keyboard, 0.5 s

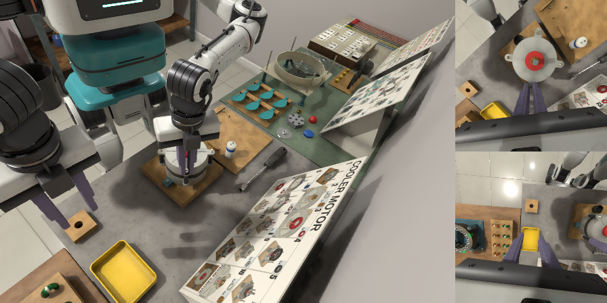R -210 453 209, 0 100 0, 69 0 72, 39. L -33 530 376, -1 100 0, 94 1 35, 9. Base. Camera 654, 10 76 64, 99 -13 0

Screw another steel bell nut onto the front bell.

L> e62 x9
